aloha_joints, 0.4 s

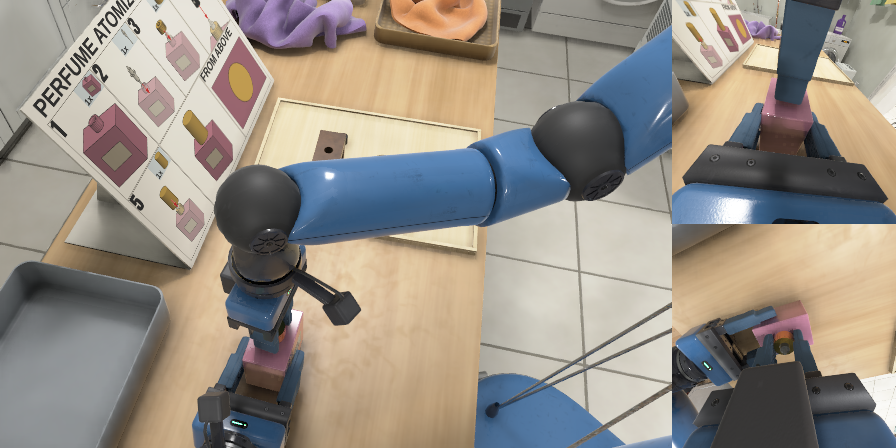R joints -34 38 61 0 -100 37, 552 104 90, -2 0 -100, -6 -100 0, 28. L joints 15 27 40 72 -95 65, 551 121 44, 5 -97 -24, -100 -5 0, 56. Torso joints 758. Base. Camera 423 382 703, 13 -58 -80, -96 -29 5
[0.258, 0.475, 0.691, 1.263, -1.663, 1.129, 0.60, -0.592, 0.666, 1.062, 0.008, -1.741, 0.651, 0.29, 0.758, 0.000, 0.000, 0.000]

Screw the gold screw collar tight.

[0.257, 0.475, 0.691, 1.263, -1.663, 1.129, 0.54, -0.592, 0.664, 1.066, 0.008, -1.744, 0.650, 0.40, 0.758, 0.000, 0.000, 0.000]
